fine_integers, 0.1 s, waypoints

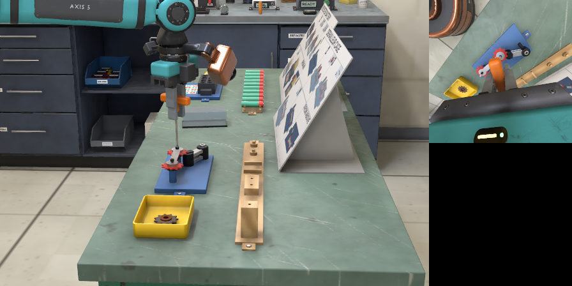R 609 210 143, 0 1 -100, 51 86 1, 16. Camera 786 -1182 556, -6 94 -33, 100 6 -1
60901,21015,14261,-8226,-30309,-166,1611

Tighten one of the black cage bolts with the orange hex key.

60713,20930,14226,-21629,-22844,-7,12
